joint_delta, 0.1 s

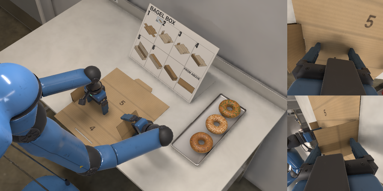R joints 18 12 65 50 -96 -20, 477 -165 75, 1 80 -60, 0 -60 -80, 94. L joints -22 15 67 0 -82 22, 483 52 15, 0 0 -100, -1 -100 0, 94. Torso joints 816. Base. Camera -57 -720 1356, 44 39 -81, 67 -74 0

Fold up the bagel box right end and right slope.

R489492524470512521499 L501503483501511498500 B500500500
